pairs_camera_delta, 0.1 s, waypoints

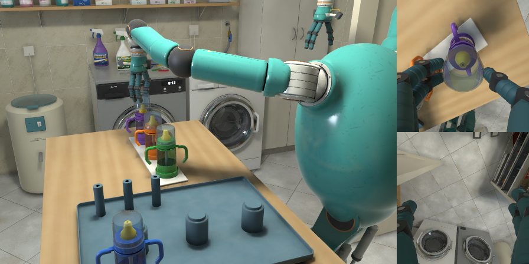R 500 -363 1553, 0 93 37, -79 23 -57, 126, tips 0 -75 146, 12 74 147, -12 74 147. L -207 -133 1385, 1 93 37, 31 -35 89, 52, tips 0 36 145, 12 -33 147, -12 -33 146. Base. Camera 580, 0 -93 -37

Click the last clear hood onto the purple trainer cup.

R: position x=+0 y=+0 z=+0 | L: position x=+1 y=+6 z=+2 rotation rx=+0.0 ry=+3.2 rz=+1.3 grip=-15 thumb thumb_x=+0 thumb_y=-9 thumb_z=-2 index index_x=+0 index_y=+7 index_z=-1 middle middle_x=+0 middle_y=+6 middle_z=-1 | base forward=+0 left=+0 turn_left=-0.1
